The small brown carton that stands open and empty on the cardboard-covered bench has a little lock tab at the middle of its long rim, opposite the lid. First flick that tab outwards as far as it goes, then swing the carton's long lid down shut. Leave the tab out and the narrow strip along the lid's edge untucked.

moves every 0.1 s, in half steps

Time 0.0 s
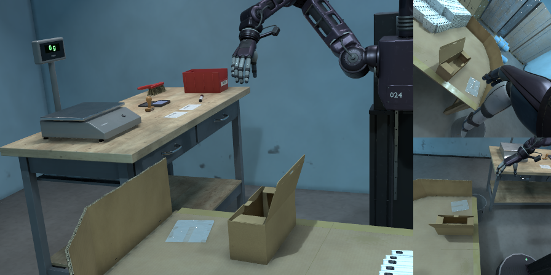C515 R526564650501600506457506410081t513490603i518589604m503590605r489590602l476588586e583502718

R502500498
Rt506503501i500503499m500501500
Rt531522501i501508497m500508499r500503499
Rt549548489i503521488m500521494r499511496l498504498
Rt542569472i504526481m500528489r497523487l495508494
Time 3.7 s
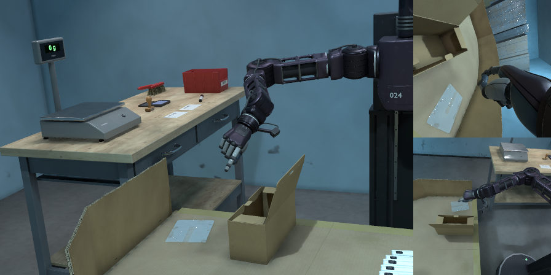C515 R505616596448585509468491406000t527565580i524592602m505534554r491531549l482531546e540565685

R562490448562470520500e500470402
R552482464554474518500e508474420
R542480474544478516500e510476438
R530482484532484514500e508480456
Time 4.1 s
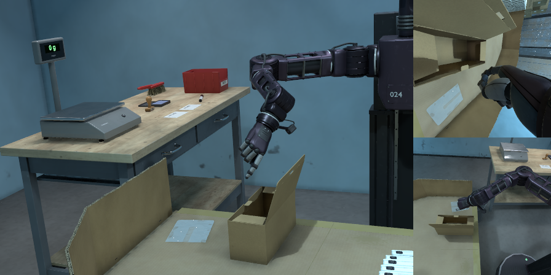C515 R515614588434570528484524404000t527565580i524592602m505534554r491531549l482531546e541560669

R518488492520490508500e506486474
R508492498
hold
hold
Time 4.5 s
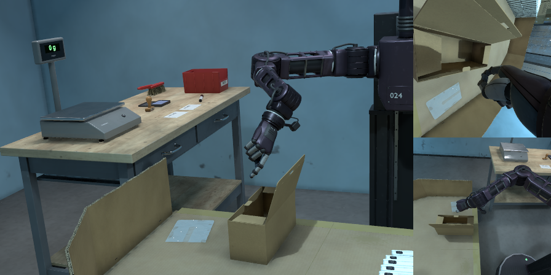C515 R517613587430565531488532406000t527565580i524592602m505534554r491531549l482531546e542558665

hold
hold
hold
R504498500
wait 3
R504506500
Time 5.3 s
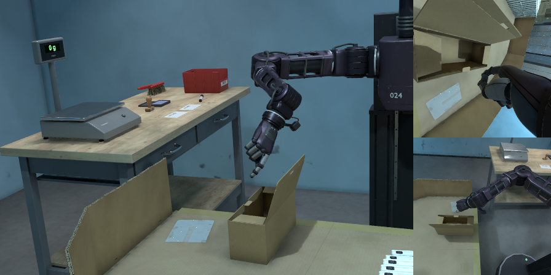C515 R518613587431565531488532406000t527565580i524592602m505534554r491531549l482531546e542558665

R506514498
R508528494
R508536492
R508542490
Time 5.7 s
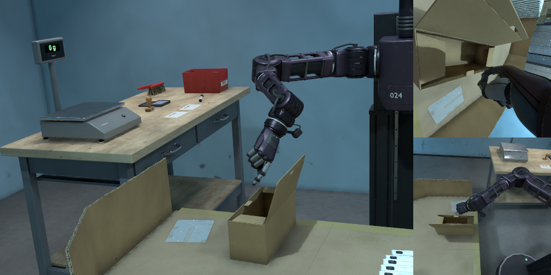C515 R519619586431565531488532406000t527565580i524592602m505534554r491531549l482531546e542560663

R508542490
R506542490
R504540492
R502534496
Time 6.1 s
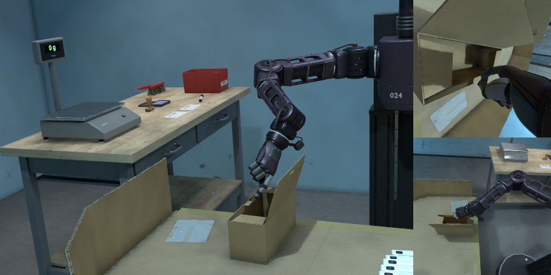C515 R519627584431565531488532406000t527565580i524592602m505534554r491531549l482531546e543564660

R502530502
R498524502
R496522502
R494516502
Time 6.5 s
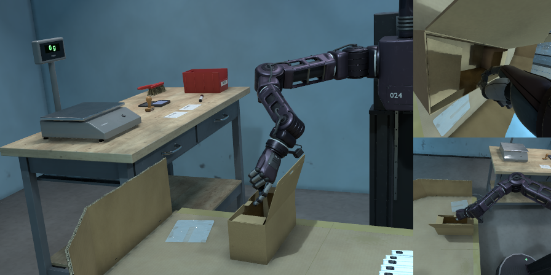C515 R519632584431565531488532406000t527565580i524592602m505534554r491531549l482531546e544567659

R494510504
R494506504
R494502504
R498500504
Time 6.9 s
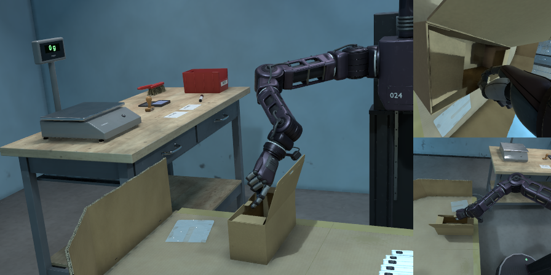C515 R517633585431565531488532406000t527565580i524592602m505534554r491531549l482531546e544567659

hold
hold
hold
R500498502
R496496502
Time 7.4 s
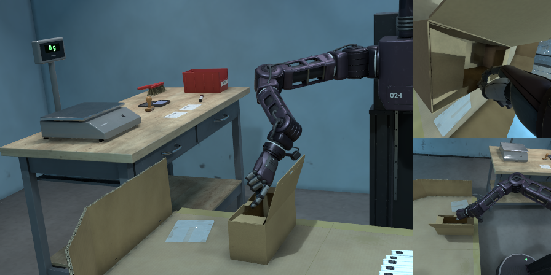C515 R517633585431565531488532406000t527565580i524592602m505534554r491531549l482531546e544567660

R496494502e500490498
R498492502e500490498
R500490502
R502490502
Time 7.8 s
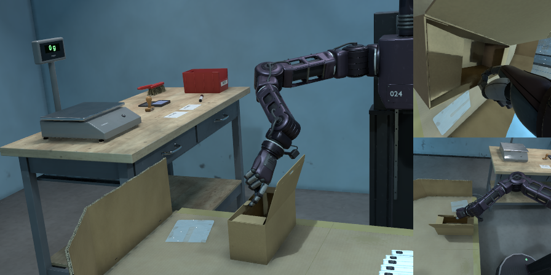C515 R516632585431565531488532406000t527565580i524592602m505534554r491531549l482531546e544566660

R502490502
R504490500
R504490498
R504490498
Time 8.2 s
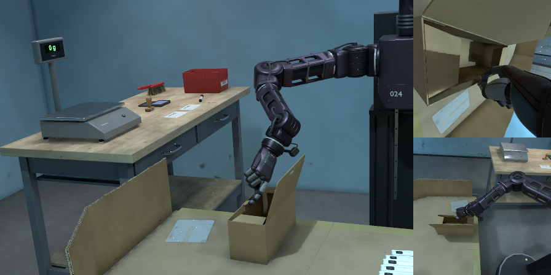C515 R516631585431565531488532406000t527565580i524592602m505534554r491531549l482531546e543565660

R502490500
R502492502
R502492502
R502492502
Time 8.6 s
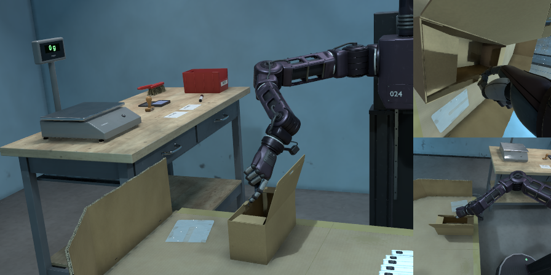C515 R516629585431565531488532406000t527565580i524592602m505534554r491531549l482531546e543565661

R500492502
R498492502
R498492504
R498494504
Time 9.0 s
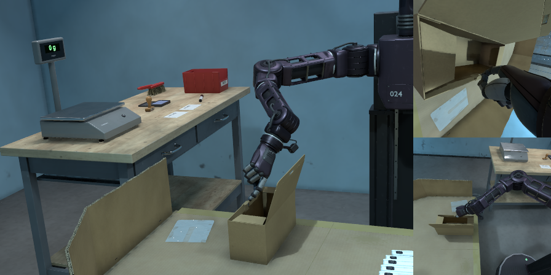C515 R515628586431565531488532406000t527565580i524592602m505534554r491531549l482531546e543564661

R496494504
R494494502
R494496504
R496496504
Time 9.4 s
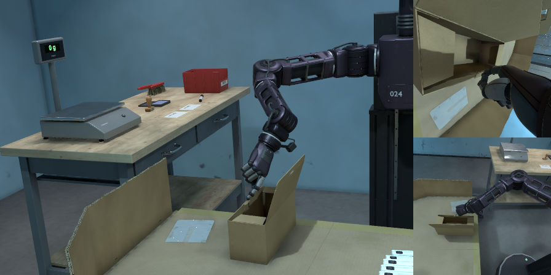C515 R514627586431565531488532406000t527565580i524592602m505534554r491531549l482531546e543564662

R498498504
hold
hold
hold
R508498498500504494500
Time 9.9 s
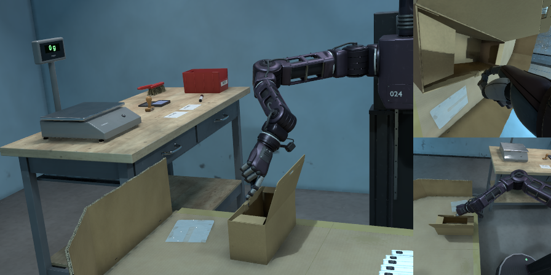C515 R514627586431565531488532406000t527565580i524592602m505534554r491531549l482531546e543564663

R514500494500510488500
R518502492498512482500
R516506494498512482500
R514510494498512482500
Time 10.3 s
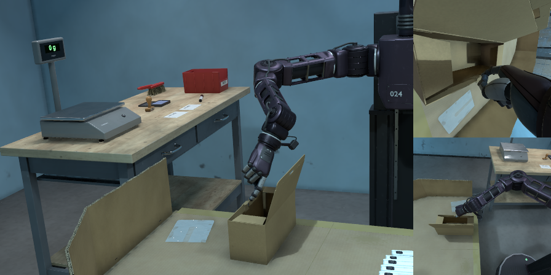C515 R517629585441573536484533407000t527565580i524592602m505534554r491531549l482531546e543564661

R510512496498512482500
R506512500498512482500
R502510502498512484500
R502506502498508490500
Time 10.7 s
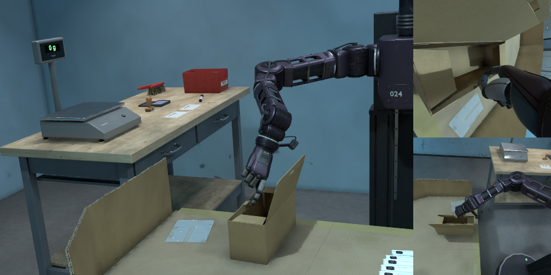C515 R518632585453579539480534408000t527565580i524592602m505534554r491531549l482531546e544565659

hold
hold
R502498500500500500500
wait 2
R500498504
R496498506
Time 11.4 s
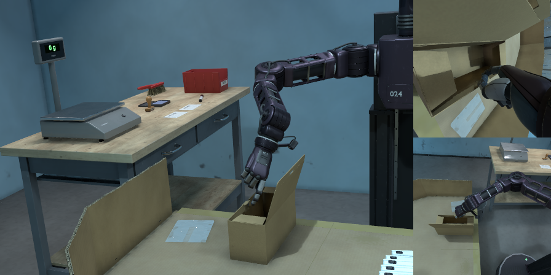C515 R518632585454580539480534408000t527565580i524592602m505534554r491531549l482531546e544565659

R494496506
R494496504
R494496504
R494496504
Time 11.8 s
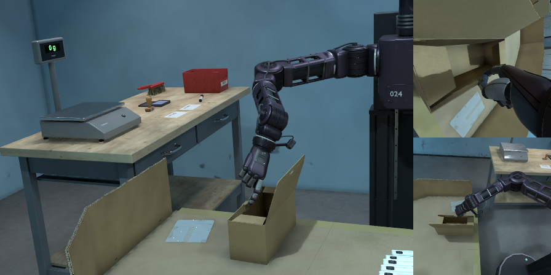C515 R516632586454580539480534408000t527565580i524592602m505534554r491531549l482531546e544565660

R494496504
R496496504
R496498502
R496498502
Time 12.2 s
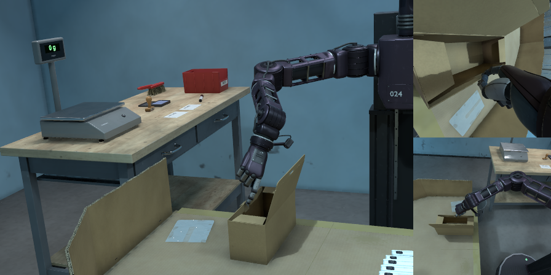C515 R515631587454580539480534408000t527565580i524592602m505534554r491531549l482531546e543565660

R496500502
R496500504
R496500504
R498500504
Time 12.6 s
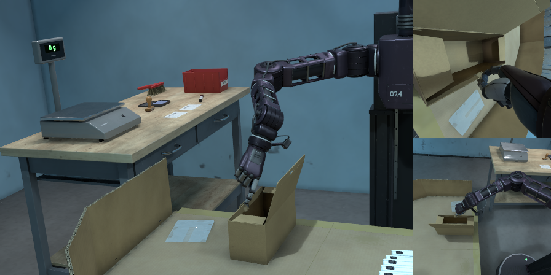C515 R513631587454580539480534408000t527565580i524592602m505534554r491531549l482531546e543565660

hold
hold
hold
R500498502500502496500
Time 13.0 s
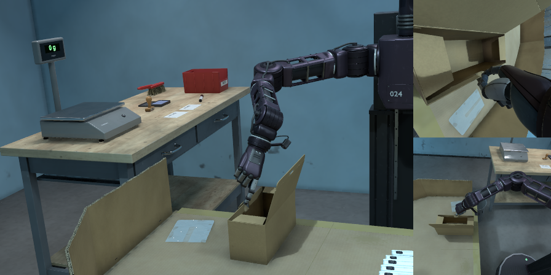C515 R513632587454580539480534408000t527565580i524592602m505534554r491531549l482531546e543565661

R498500504498506492500
R496500504498508490500
R496502504498506490500
R496502502498506492500
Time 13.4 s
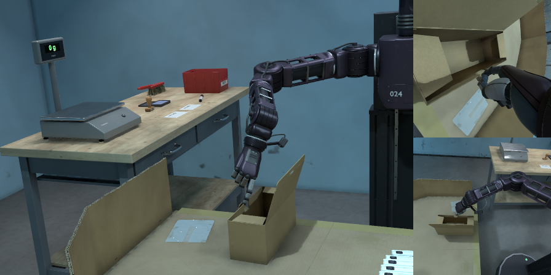C515 R512632588462583540479534409000t527565580i524592602m505534554r491531549l482531546e543566661

R498502502498506492500
R498502502498508490500
R500502502498506492500
R500502502500504494500
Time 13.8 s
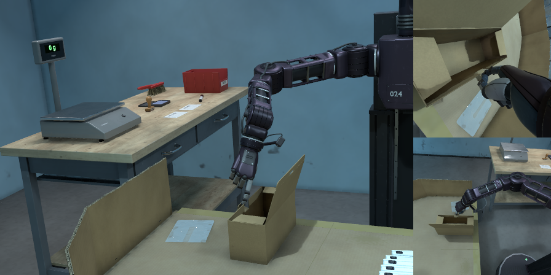C515 R512633588468586541476534409000t527565580i524592602m505534554r491531549l482531546e543566660

R502500502500502498500
hold
hold
R500500500500500498500
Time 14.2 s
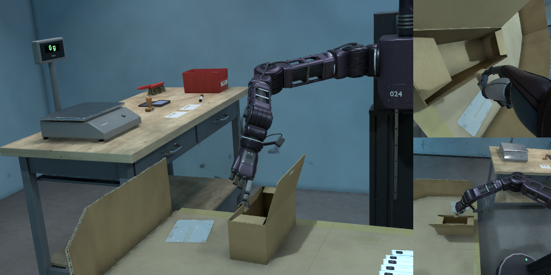C515 R512633588469586541476535409000t527565580i524592602m505534554r491531549l482531546e544566660

R498502502500502494500
R498504502500502492500
R498504502500502494500
R498504502500504494500
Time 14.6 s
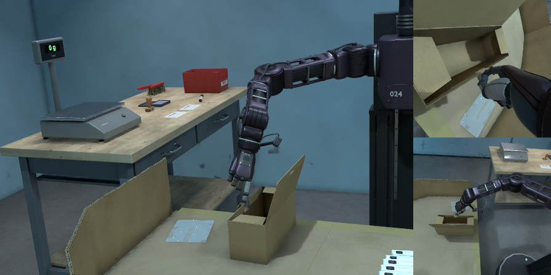C515 R511635588474587541476536410000t527565580i524592602m505534554r491531549l482531546e544567660

R498504502500504494500
R498504502500502492500
R500504502500502492500
hold
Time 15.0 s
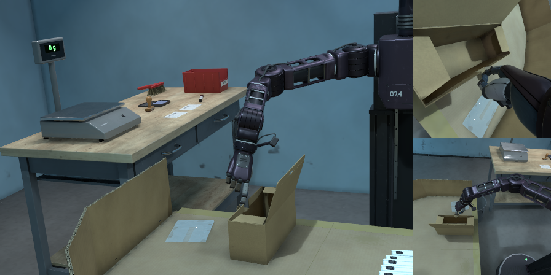C515 R511636589479588542476537410000t527565580i524592602m505534554r491531549l482531546e544568659

R502500502
hold
hold
R502500502498500498500
R502504500498502494500
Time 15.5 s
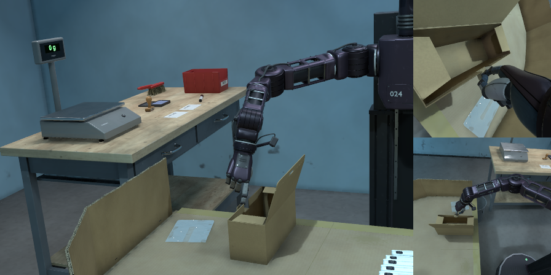C515 R511636589480589542477537410000t527565580i524592602m505534554r491531549l482531546e544568659

R500504500498504490500
R502504498498504490500
hold
hold
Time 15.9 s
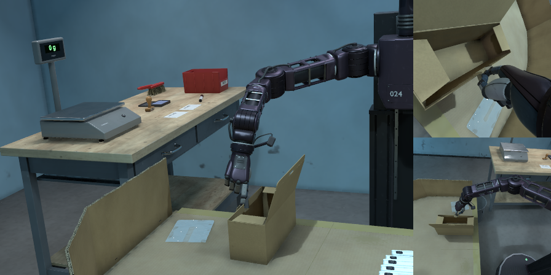C515 R511637589486590541477537410000t527565580i523592602m505534554r491531549l482531546e545569658

Ri501500500
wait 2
R502502502
R502504502
R502506502i502500500
R502508500
hold
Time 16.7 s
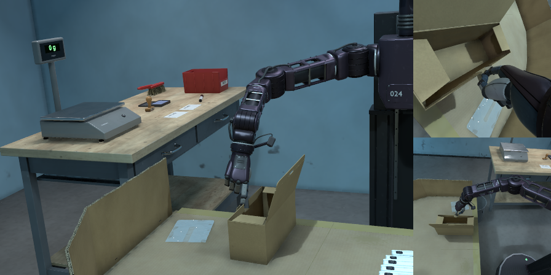C515 R511637589486591540477536410000t527565580i523591602m505534554r491531549l482531546e545569658

hold
Ri502501500
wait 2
R502500502i502503500
R504492500
R506484498i503503499
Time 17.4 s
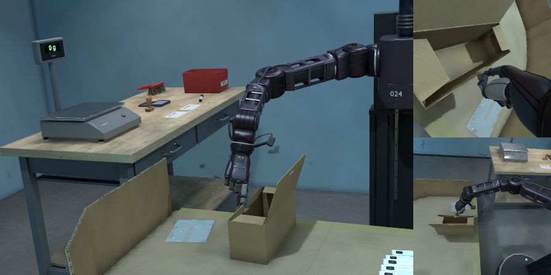C515 R511637589486590540477536410000t527565580i525593603m505534554r491531549l482531546e544569658

R506474498i501500499
R506464500i499496501
R506458502i498497500e496476508
R510454506496498502500i499503498
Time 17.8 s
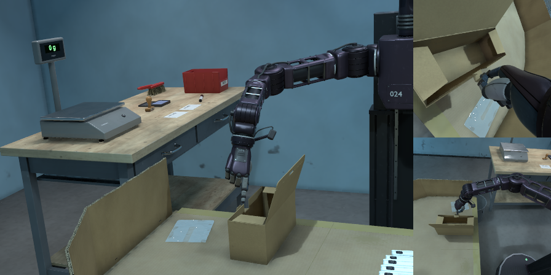C515 R511631588486590541477537410000t527565580i524587605m505534554r491531549l482531546e544566659

R514452510494496504500i500505497
R520450514492496506500i500505497
R526452518490494508500i500504498
R534456524486492510500
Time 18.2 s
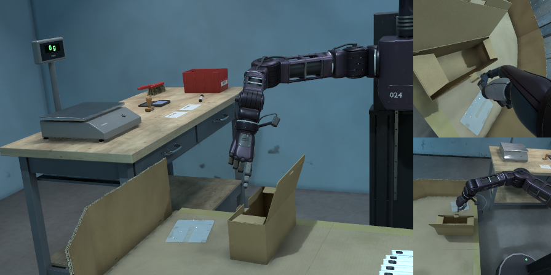C515 R514621590481592535478531408000t527565580i524589604m505534554r491531549l482531546e542562667

R542462530484492510500
R550470534484490512500
R556478536482490512500
R560484538482490512500
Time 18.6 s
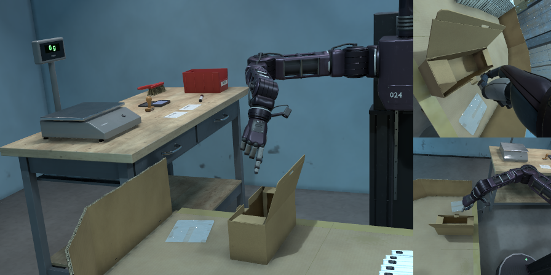C515 R523615596471593523482519403000t527565580i523589604m505534554r491531549l482531546e540561681

R562490540482490512500
R562496540482490514500
R562502536482488514500
R558506530482490512500
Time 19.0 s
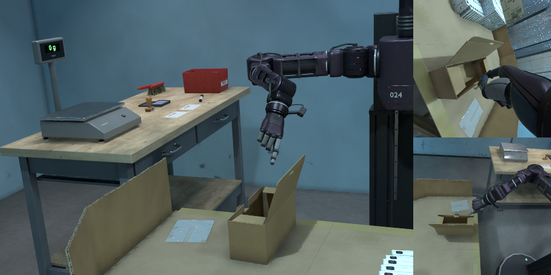C515 R535613603461592509488504401000t527565580i523589604m505534554r491531549l482531546e541562694

R556506524484490510500
R554508520486492510500
R554508516488492508500
R552508510490494506500
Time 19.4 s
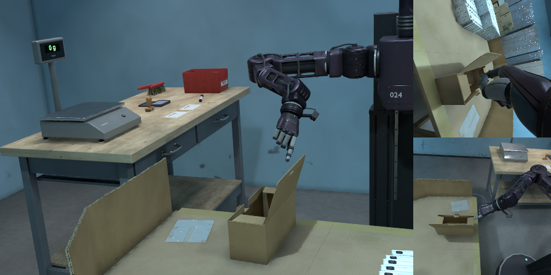C515 R545614606454589497494493400000t527565580i523589604m505534554r491531549l482531546e542564699

R550508502492494504500
R546508496
R540508490498498502500
R532508482
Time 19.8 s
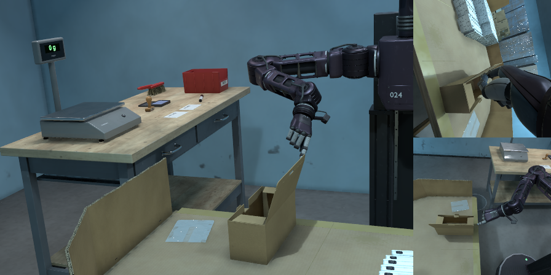C515 R553615606453588492497490401000t527565580i523589604m505534554r491531549l482531546e542565697

R526508476
R518508472e494498458
R512508472
R504508474
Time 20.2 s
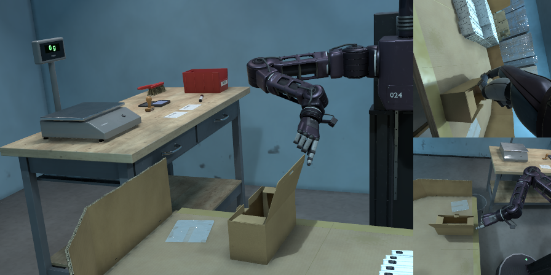C515 R558617601453588492497489401000t527565580i523589604m505534554r491531549l482531546e541565689

R496508476
R490506478
R486504482
R492502490
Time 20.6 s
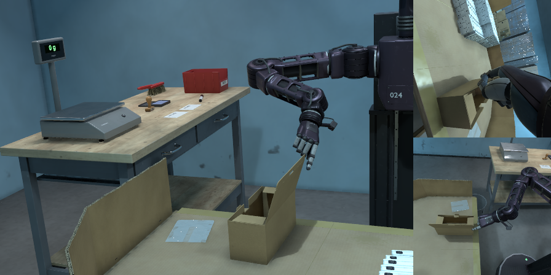C515 R556618597453588492497490401000t527565580i523589604m505534554r491531549l482531546e540565685

R498500496
hold
hold
R496496500
R488490502
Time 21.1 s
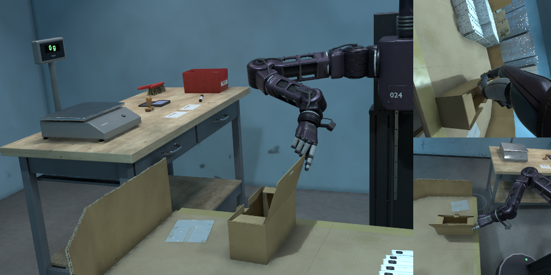C515 R555618596453588492497489401000t527565580i523589604m505534554r491531549l482531546e540565685

R484490506500502500500
R484492508500504500500
R484494508500506498500
R482492510498506498500
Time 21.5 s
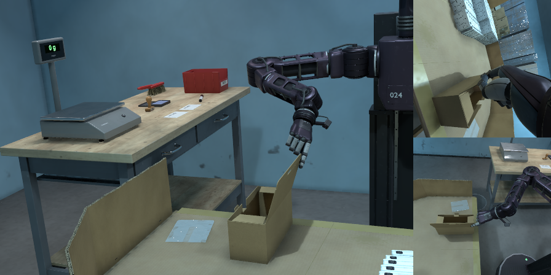C515 R551617598453588493494489401000t527565580i523589604m505534554r491531549l482531546e541565688

R480494512498508498500
R478496516498508498500
R478502514500508498500
R476504514498508498500
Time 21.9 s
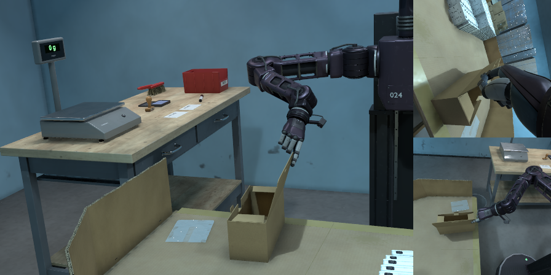C515 R546616601454589495489488401000t527565580i523589604m505534554r491531549l482531546e541564692

R476506512498508498500
R474506514498508498500
R476508514500508498500
R480510514500508498500
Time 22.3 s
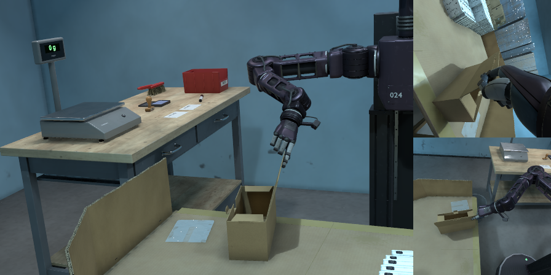C515 R541618604455589496483488402000t527565580i523589604m505534554r491531549l482531546e542565696

R482514512498508498500
R482518510498508498500
R484522508498508498500i501503498
R484522508500508498500i501503498
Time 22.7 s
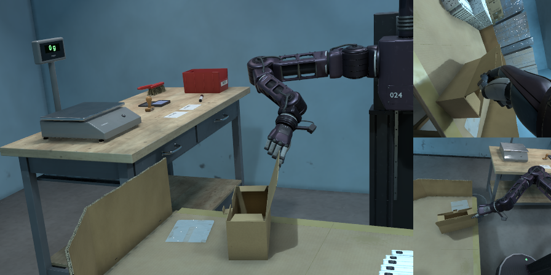C515 R537622606457590497478487403000t527565580i524589604m505534554r491531549l482531546e542565698

R488524508500506498500i500504497
R490524506500506500500i500504497
R492522504498504500500i500504497
R494522504i500504496
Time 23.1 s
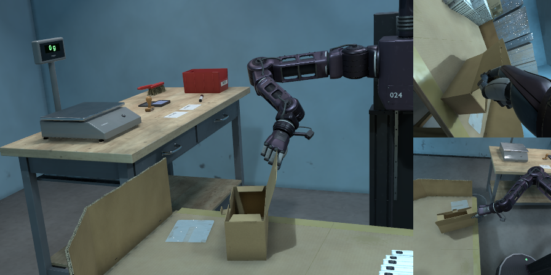C515 R534626607457590498475486404000t527565580i524590604m505534554r491531549l482531546e542566697

R494520504500500500500
R496520504i500499499
R496518504i500501500
R498516502i500500501
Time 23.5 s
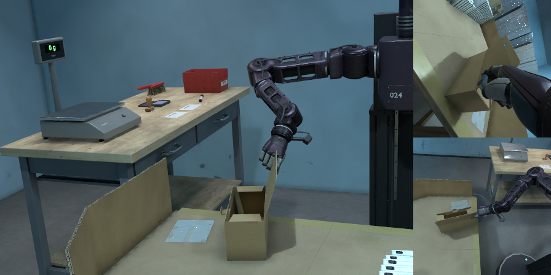C515 R533630608457590499475487404000t527565580i524592602m505534554r491531549l482531546e542567697

R498514500
R498512498
R500508500
R502504500
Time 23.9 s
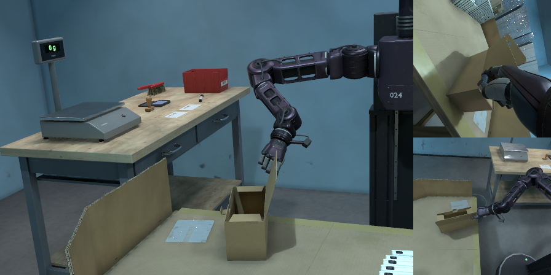C515 R533632608457590499475487404000t527565580i524593602m505534554r491531549l482531546e542568697

R502504500
R502504500
hold
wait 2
R506498502
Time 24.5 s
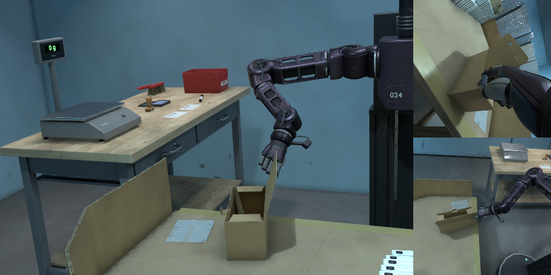C515 R533633608457590499475487404000t527565580i524593602m505534554r491531549l482531546e542568697

R510496504500498500500
R512496506498496500500
R512496506496492500500
R510496506494488500500
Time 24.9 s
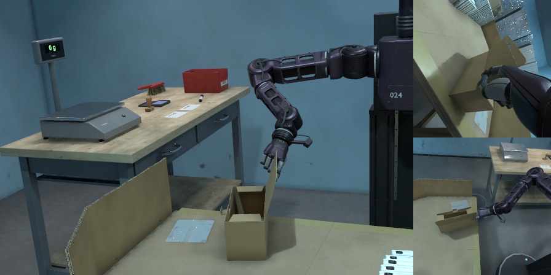C515 R535633609457590496477485404000t527565580i524593602m505534554r491531549l482531546e542567698

R508498508494484500500
R506498508494482502500
R506498508492482504500
R506496508492482504500
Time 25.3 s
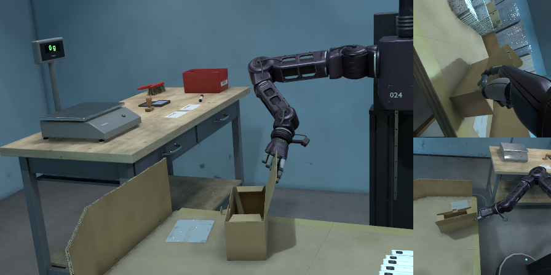C515 R536632610457589487488481403000t527565580i524592602m505534554r491531549l482531546e543567703

R506496508494480504500
R504494508494480504500
R502494508494478506500
R502494510494478506500
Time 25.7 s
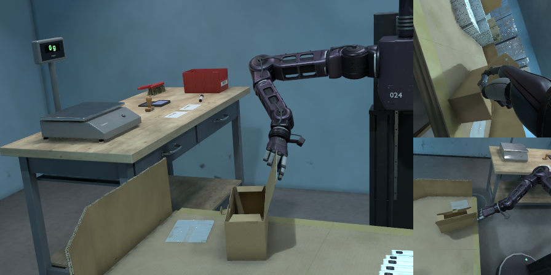C515 R537631611457587478502476403000t527565580i524592602m505534554r491531549l482531546e545566707

R502494510496476508500
R500494510496476508500
R500492506498476508500
R500488506498474510500
